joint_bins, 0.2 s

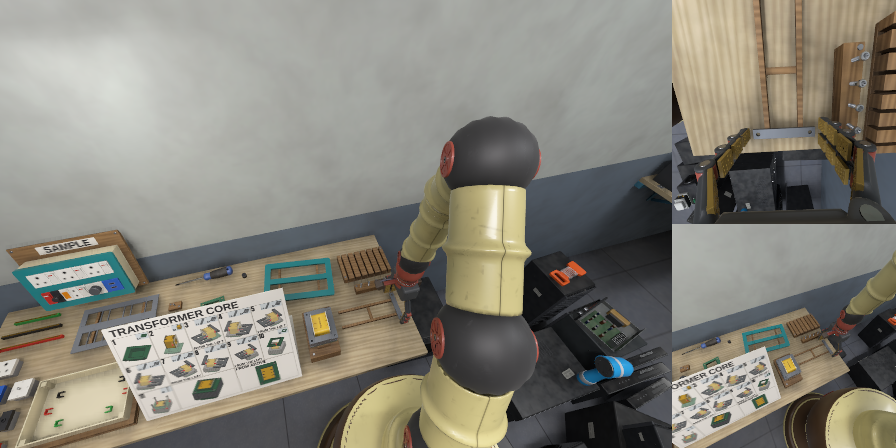R joints 18 26 15 127 1 11 70, 414 -122 782, 0 0 -100, 100 2 0, 106. Torso joints 186. Base. Camera 53 172 1675, 64 -15 -75, -22 -97 0

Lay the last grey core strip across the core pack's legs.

128 128 128 128 128 128 128 179 128 128 128 128
